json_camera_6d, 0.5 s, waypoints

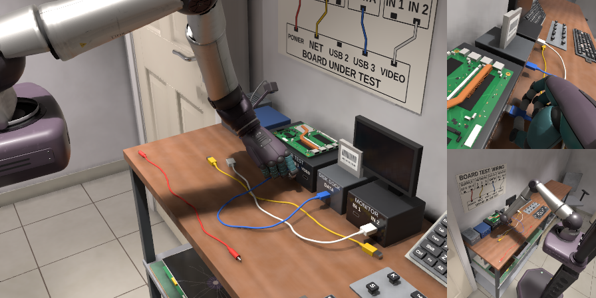R 145 62 1170, 37 74 57, 48 37 -80, 4, tips 19 33 107, 19 59 108, 6 45 63, -10 43 55, -22 42 50. Base. Camera 637, -5 -88 -47
{"arm": {"position": [0.145, 0.062, 1.170], "rotation": [0.799, -0.562, 0.214, 0.476, 0.375, -0.795], "gripper": 0.004, "thumb": [0.019, 0.033, 0.107], "index": [0.019, 0.059, 0.108], "middle": [0.006, 0.045, 0.063], "ring": [-0.010, 0.043, 0.055], "little": [-0.022, 0.042, 0.050]}, "base": [0.000, 0.000, 0.000]}

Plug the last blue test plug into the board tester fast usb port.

{"arm": {"position": [0.149, 0.059, 1.173], "rotation": [0.803, -0.558, 0.208, 0.469, 0.377, -0.799], "gripper": 0.000, "thumb": [0.020, 0.045, 0.100], "index": [0.020, 0.046, 0.100], "middle": [0.006, 0.045, 0.062], "ring": [-0.010, 0.043, 0.055], "little": [-0.021, 0.041, 0.051]}, "base": [0.000, 0.000, 0.000]}
